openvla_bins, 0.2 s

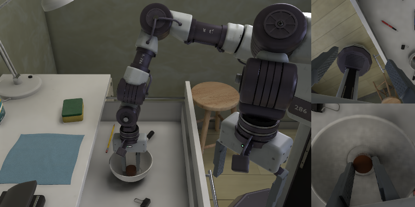R -86 232 1085, 0 90 44, -100 0 1, 36. L 168 157 590, 0 82 57, -70 -40 59, 104. Camera 830, 0 -82 -57

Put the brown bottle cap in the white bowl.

128 129 129 128 128 128 1 128 129 128 128 128 128 255
